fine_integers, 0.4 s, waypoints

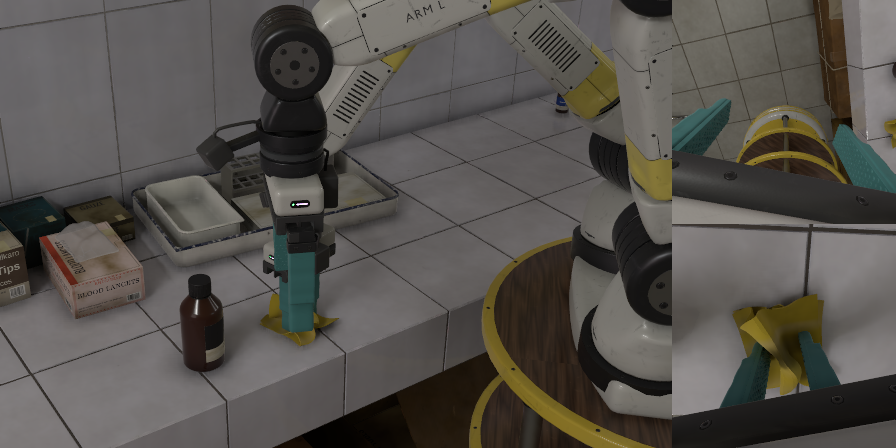R 566 -3 15, 1 0 -100, -49 -87 0, 33. L 500 344 292, 0 0 -100, 35 -94 0, 110. Camera 313 1186 841, 14 -87 -48, -98 -17 2
56618,-252,1485,30360,-7984,129,3268,49968,34379,29198,30919,5520,-47,11000

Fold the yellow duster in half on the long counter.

56391,-140,1216,30395,-7993,25,1811,49967,34370,29197,30921,5520,-46,11000
